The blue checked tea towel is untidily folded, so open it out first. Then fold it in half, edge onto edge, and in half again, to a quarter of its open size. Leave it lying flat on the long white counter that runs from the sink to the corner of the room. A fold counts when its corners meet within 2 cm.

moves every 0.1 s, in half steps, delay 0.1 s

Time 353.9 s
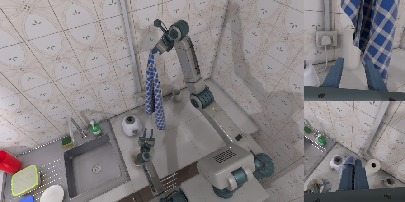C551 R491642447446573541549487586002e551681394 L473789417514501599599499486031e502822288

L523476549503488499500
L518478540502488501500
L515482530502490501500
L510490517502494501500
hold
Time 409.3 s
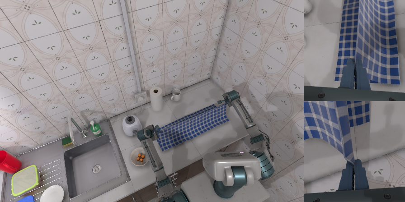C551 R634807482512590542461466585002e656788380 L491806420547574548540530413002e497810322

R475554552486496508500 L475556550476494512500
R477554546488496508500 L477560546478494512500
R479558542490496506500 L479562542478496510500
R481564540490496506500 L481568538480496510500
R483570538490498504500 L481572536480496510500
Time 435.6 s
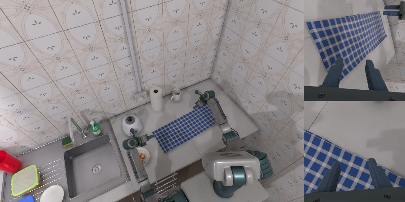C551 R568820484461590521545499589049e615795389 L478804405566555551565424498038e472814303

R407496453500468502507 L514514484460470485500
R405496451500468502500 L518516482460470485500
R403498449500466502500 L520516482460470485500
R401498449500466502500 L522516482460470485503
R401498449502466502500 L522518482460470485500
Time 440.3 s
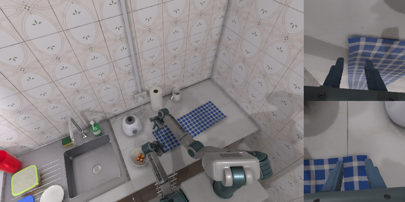C551 R480835433463591480452499588039e553789371 L502835393556578528453502588039e508819299

R498540500502500500495 L512538498500500498495
R498536500 L510534498
R500528500 L508528498
R500518498500502500505
L504508498502500500500
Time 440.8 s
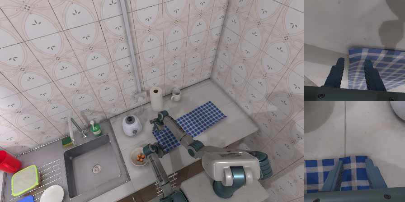C551 R480842433463591481452499588034e553789371 L503841393557577528453502588034e509820297

hold
hold
hold
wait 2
R500500498 L502502500
R500504496 L502506500
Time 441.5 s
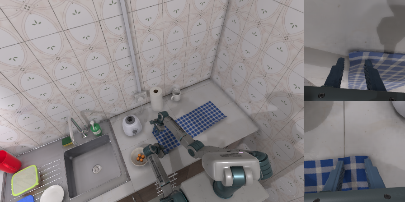C551 R480842433463591481453499588034e553790371 L504842393557577529453502588034e509820297

R500506496 L502508500
R500506496 L502508500
hold
hold
hold
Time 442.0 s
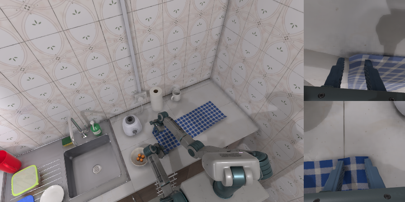C551 R479844433463591481453499588034e553790371 L504843393557577529453502588034e509820296

L502498498
hold
R502498496 L502498500
R504500496
R504502494 L500500500
R502504496 L500502500
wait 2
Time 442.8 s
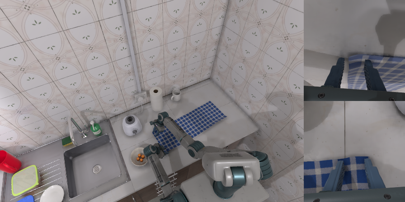C551 R480844433463591481453499588035e553790371 L504843393557577529453501588034e509820296

hold
R502504498500498500495 L500502500498500500496
hold
L502502500
hold
L502502500500500500500
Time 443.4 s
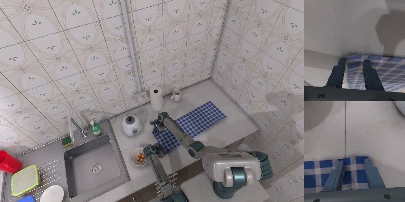C551 R480844433463591481452498588030e553790371 L504843394557577529453502588030e509820297

hold
R502504496500502500496 L502502500500500500496
R504504496
R504502494500500500495 L500502500498500500495
R504502492 L500502502
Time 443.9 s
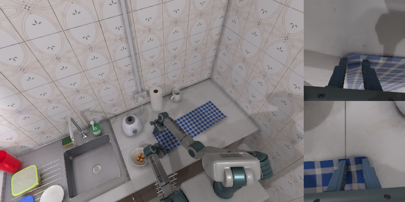C551 R480844432462591481453498588023e553791370 L504843394557577529453501588022e509820297

R504502492498500500495 L498502504498500500496
R504502492 L498502504
R504502494500500500496 L496502504500500500495
R504502492 L496500504
R504502492500500500495 L496500506500500500495
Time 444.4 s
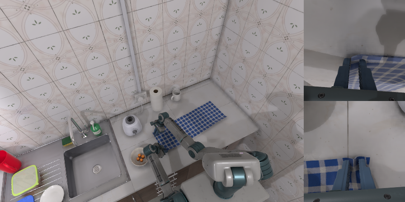C551 R480844431462591481452498588015e554792369 L503843395557577529453502588015e508820298

R504502492 L498502506
R504502492500500498497 L498502506500500500497
R504502492 L498502506
R504502492 L498504506500500502495
L498504506498500502495
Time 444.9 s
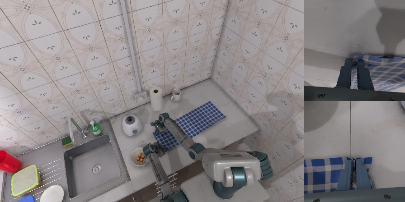C551 R481844430463591481452498588006e554793368 L503843396557577529453501588005e507819299

R504504494
L500508504
hold
hold
hold
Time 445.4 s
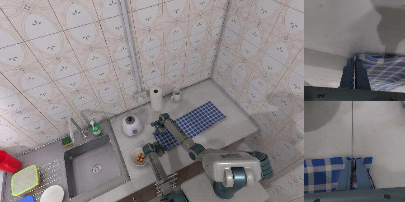C551 R481844429463591481452498588006e554793367 L502843397557577529453502588003e507819300

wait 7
R500498498 L500502500500498500500
R502494498 L500496500
R502486496 L500488500
R502478496 L498478500500500500500
R502470496 L498470500
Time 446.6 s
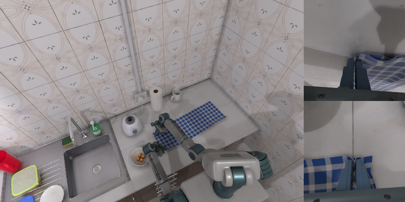C551 R481843429463591481452499588006e554794366 L502842397557577529453502588003e507819300

R502466496500500502495 L498466498
R502464498 L498466498502500498500
R504466500 L498468498
R504470500 L498472498
R502476500 L498478500
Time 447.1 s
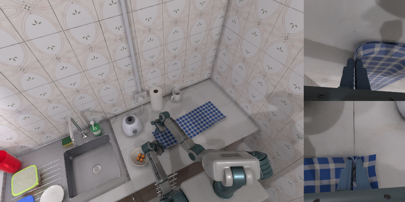C551 R482836429462591481452498588002e554793366 L501836397558576529453502588003e506819301

R502484498
hold
R502494498
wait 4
R500504498 L504504498
R498514498 L506512496
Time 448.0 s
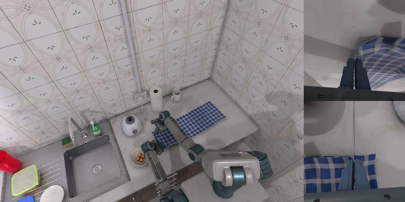C551 R482835429462591481452498588002e553793366 L501835397558576529453502588003e505819302

R498522498 L508524496
R498528498500500500515 L506530498
R500528498500500500512 L504530498
R500524500500500500526 L502526498
R498516504 L502518498
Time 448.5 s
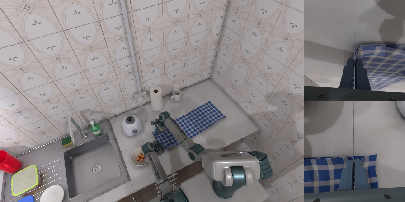C551 R481840429462591481452499588002e554793366 L502840397558576529453502588003e506819300

R494510510500500500540 L500510498
R492502514
R492500516500500500536
R492498518
R494498516
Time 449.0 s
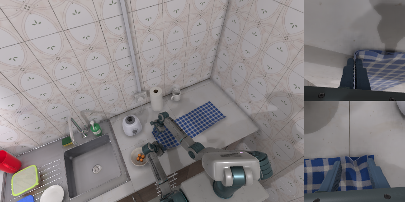C551 R480842432462591481452499588050e553790370 L502841397558576529453502588003e506819299

R496498512 L502498498
R496496508
R498496504
hold
hold
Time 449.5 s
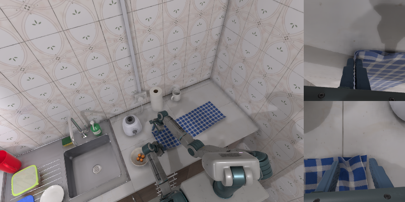C551 R479842434462591481452499588050e553788372 L502841397558576529453502588003e506819299

hold
R502500498496500498500
R504504498494500496500
R504508498490500494500
R502510500490500494500
R502512498
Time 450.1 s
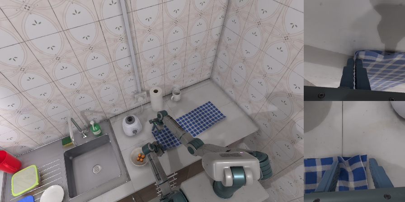C551 R479844434465591476452504588050e552786375 L502841397558576529453502588003e506819299

R502508498
R502504498
hold
hold
hold
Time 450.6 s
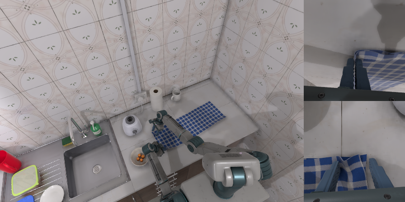C551 R479844434465591476452505588050e552784377 L502841397558576529453502588003e506819299

R502504496498500500496
hold
hold
R502504496500500498506
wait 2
R504504494498500498495
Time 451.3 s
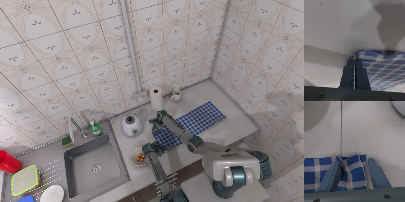C551 R479844434465591476452505588047e552784377 L502841397558576529453502588003e506819299

hold
R506504492498500500489
R506502488496500498500
R506502486496500498494
R506502486
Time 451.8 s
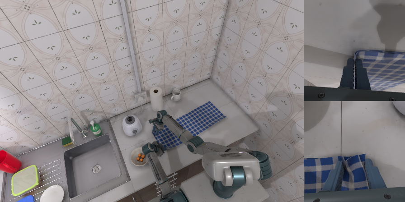C551 R479844434466591475452506588031e552785376 L502842397558576529453502588003e506819299

R506504486496500498494
R506504486
R506502486496500498494
R506502484
R506502486496500498494
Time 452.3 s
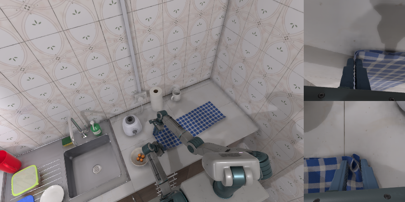C551 R480844433466591474452507588021e552785375 L502841397558576529453502588003e506819299

R506502486496500498500
R506502490496500498495
R506502490496500498500
R506502490496500498497
R506502490
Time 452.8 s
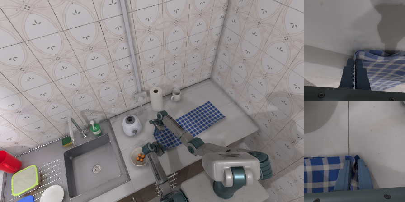C551 R481844431468590472453510587008e553786375 L502841397558576529453502588003e506819299

R506502490
R506502490500500500495
R506502490
R504502492
hold
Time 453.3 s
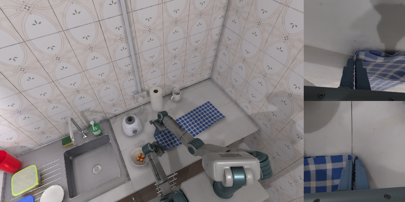C551 R482844430468590471453511587003e553787374 L502841397558576529453502588003e506819299

hold
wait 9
R502494496500502502500 L500492500502500500500
R502486498502502502500 L498484502
R504474498504506504500 L496474504504502502500
R504460502506506506500 L496466504506502504500
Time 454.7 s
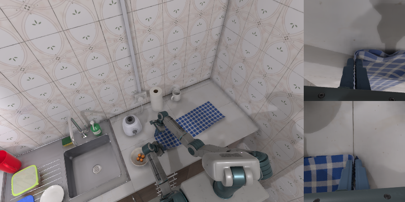C551 R482843430467590472454510588003e553789372 L501840397558576530453501588003e506819300

R504452502506508508500 L496460504508502504500
R504448502506508510500 L498458504508502504500
R502448502506510510500 L498458504508502504500
R502450502506510510500 L498458504508502504500
R502456504506508508500 L498462504508502502500
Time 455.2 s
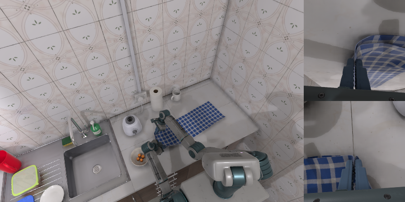C551 R482835430461589478458504591003e554793368 L501833398556576533454496589003e506819301

R502462502506506506500 L498468504506502502500
hold
L500488500
R502492500
hold
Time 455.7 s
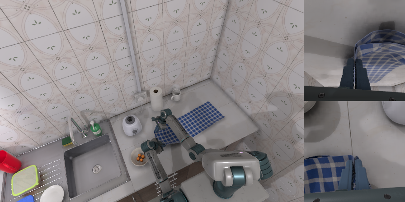C551 R482830431457588481461501592003e555794367 L500829399556575534455493589003e506818302

hold
hold
hold
R504488504500506502500 L496488500504502504500
R508476510498512504500 L490476504510506508500
R516460518498520506500 L482460510516510512500
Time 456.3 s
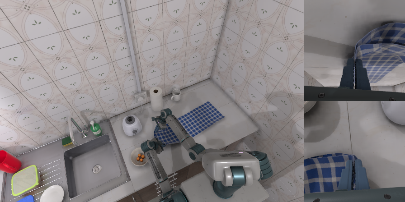C551 R482829431457588482462500593003e555794367 L500828399556576535456492589003e506818303

R522448524496528508500 L476446516520514518500
R524438528496532510500 L474438518524516520500
R524434530496536512500 L472432518526516522500
R522434530496536512500 L472434518526516522500
R522436528496536510500 L474436520526516524500
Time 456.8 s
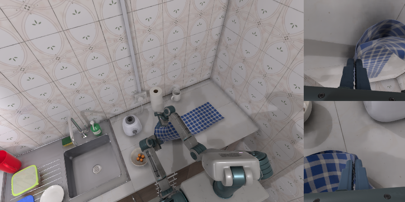C551 R486819437449585489480501598003e559796368 L495818402550576541466474590003e503817307

R520438524496536510500 L476438520526518524500
R520440522496534510500 L480440522526518524500
R520444520496530510500 L482444522524518524500
R520446518498526510500 L484446522524518524500
R520448518500522508500 L486450522522518524500
